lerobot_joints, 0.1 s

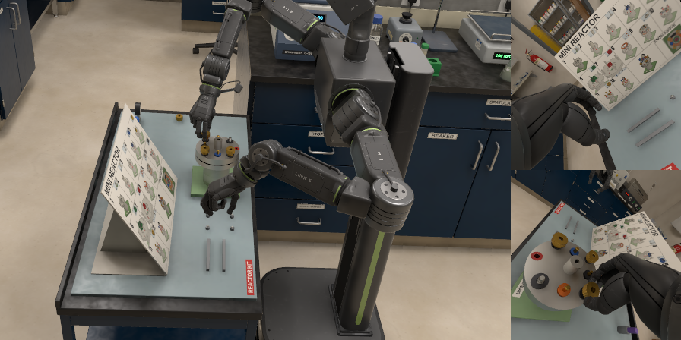R joints 119 31 -133 116 96 -21 9, 453 -35 171, 1 -2 -100, 38 93 -1, 18, tips 12 21 104, 20 53 105, 4 51 105, -8 33 49, -18 34 44. L joints 125 101 -122 132 65 -65 37, 408 372 206, 0 0 -100, -100 0 0, 33, tips 12 -17 104, 20 -62 106, 5 -62 105, -8 -34 55, -18 -33 50. Torso joints 729. Base. Camera 452 1534 1146, -8 -82 -57, -100 4 8
{"right_j1.pos": 118.9, "right_j2.pos": 31.5, "right_j3.pos": -132.7, "right_j4.pos": 116.0, "right_j5.pos": 95.5, "right_j6.pos": -20.7, "right_j7.pos": 9.4, "right_grip.pos": 22, "right_thumb_x.pos": 12.0, "right_thumb_y.pos": 21.1, "right_thumb_z.pos": 104.2, "right_index_x.pos": 19.9, "right_index_y.pos": 52.5, "right_index_z.pos": 105.3, "right_middle_x.pos": 4.4, "right_middle_y.pos": 50.9, "right_middle_z.pos": 104.8, "right_ring_x.pos": -7.8, "right_ring_y.pos": 33.4, "right_ring_z.pos": 49.1, "right_little_x.pos": -17.8, "right_little_y.pos": 33.9, "right_little_z.pos": 44.0, "left_j1.pos": 124.8, "left_j2.pos": 101.1, "left_j3.pos": -122.4, "left_j4.pos": 132.4, "left_j5.pos": 65.3, "left_j6.pos": -65.0, "left_j7.pos": 36.6, "left_grip.pos": 40, "left_thumb_x.pos": 12.3, "left_thumb_y.pos": -16.7, "left_thumb_z.pos": 104.2, "left_index_x.pos": 20.2, "left_index_y.pos": -61.7, "left_index_z.pos": 105.7, "left_middle_x.pos": 4.9, "left_middle_y.pos": -62.0, "left_middle_z.pos": 105.4, "left_ring_x.pos": -8.5, "left_ring_y.pos": -33.6, "left_ring_z.pos": 55.3, "left_little_x.pos": -18.1, "left_little_y.pos": -32.6, "left_little_z.pos": 49.8, "t1.pos": 729.4, "forward.pos": 0.0, "left.pos": 0.0, "turn_left.pos": 0.0}

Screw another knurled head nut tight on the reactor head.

{"right_j1.pos": 116.4, "right_j2.pos": 33.3, "right_j3.pos": -128.3, "right_j4.pos": 122.5, "right_j5.pos": 62.1, "right_j6.pos": -32.6, "right_j7.pos": 57.6, "right_grip.pos": 4, "right_thumb_x.pos": 14.2, "right_thumb_y.pos": 38.2, "right_thumb_z.pos": 99.1, "right_index_x.pos": 18.2, "right_index_y.pos": 42.2, "right_index_z.pos": 102.1, "right_middle_x.pos": 4.3, "right_middle_y.pos": 42.0, "right_middle_z.pos": 101.0, "right_ring_x.pos": -8.8, "right_ring_y.pos": 34.5, "right_ring_z.pos": 48.3, "right_little_x.pos": -17.6, "right_little_y.pos": 33.9, "right_little_z.pos": 43.8, "left_j1.pos": 124.9, "left_j2.pos": 101.1, "left_j3.pos": -122.3, "left_j4.pos": 132.6, "left_j5.pos": 65.2, "left_j6.pos": -65.1, "left_j7.pos": 36.8, "left_grip.pos": 40, "left_thumb_x.pos": 12.4, "left_thumb_y.pos": -16.3, "left_thumb_z.pos": 104.2, "left_index_x.pos": 20.1, "left_index_y.pos": -61.8, "left_index_z.pos": 105.7, "left_middle_x.pos": 4.9, "left_middle_y.pos": -62.1, "left_middle_z.pos": 105.3, "left_ring_x.pos": -8.5, "left_ring_y.pos": -33.6, "left_ring_z.pos": 55.3, "left_little_x.pos": -18.0, "left_little_y.pos": -32.5, "left_little_z.pos": 49.8, "t1.pos": 729.5, "forward.pos": 0.0, "left.pos": -0.1, "turn_left.pos": 0.0}
